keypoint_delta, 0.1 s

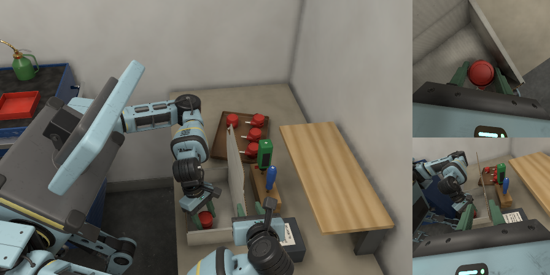R 94 720 521, -10 42 90, 99 0 10, 35. L -20 971 657, 26 94 -22, -66 0 -75, 54. Base. Camera 1788, -1 68 74, 100 2 0

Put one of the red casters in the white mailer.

R500500500 L500517500491500490509500510 B500500500
